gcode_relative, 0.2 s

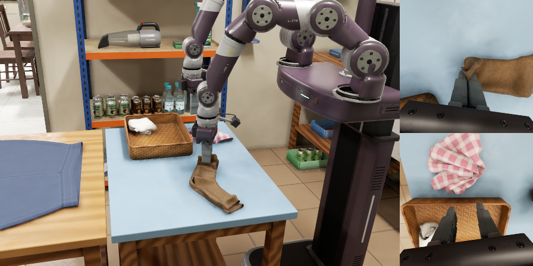R 450 -194 931, 0 0 -100, -18 98 0, 38. L 445 17 837, -4 -5 -100, 46 89 -6, 7. Base. Camera 756 1064 1398, -24 -89 -40, -97 25 3

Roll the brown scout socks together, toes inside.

T2 G91 G1 X8.3 Y18.7 Z5.9 A-10.8 B5.5 C2.3 S5.7
